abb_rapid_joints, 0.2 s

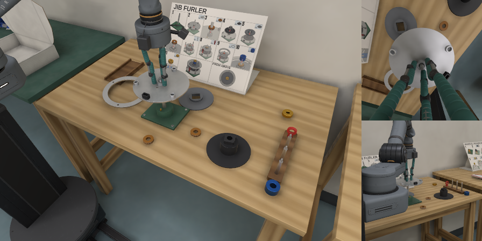R joints -38 -10 48 74 -18 68 140, 488 432 164, 0 0 -100, 94 -35 0, 29. Torso joints 811. Base. Camera 921 -99 631, -40 59 -70, 86 51 -6
MoveAbsJ [-37.8,-10.0,47.8,74.4,-18.3,67.7,139.6], vmax, fine, tool0;
g_MoveTo 28.7;
Set_torso [810.5];
Set_base [0.0,0.0,0.0];

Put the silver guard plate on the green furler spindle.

MoveAbsJ [-37.7,-10.1,51.1,76.9,-16.1,60.6,141.9], vmax, fine, tool0;
g_MoveTo 23.5;
